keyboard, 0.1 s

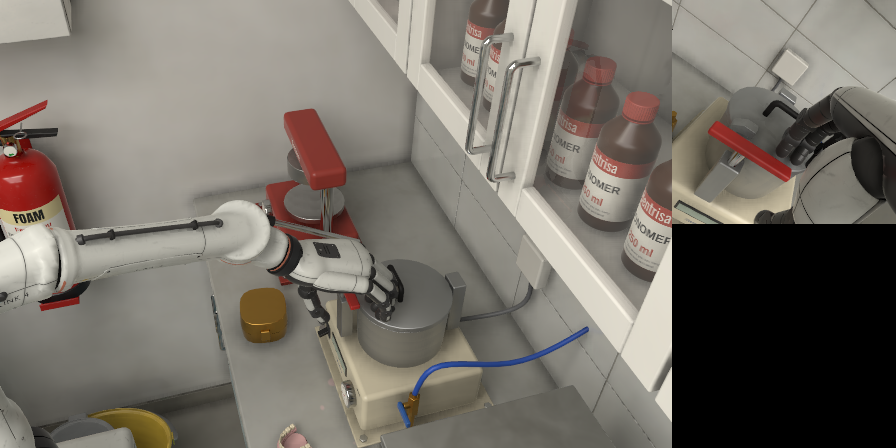R 29 887 819, 17 98 6, 94 -18 28, 68, tips 21 21 177, 30 109 177, 6 112 178, -18 113 173, -39 116 155. Camera 1130, 1 65 76, 100 -1 0

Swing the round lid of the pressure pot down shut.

> f4
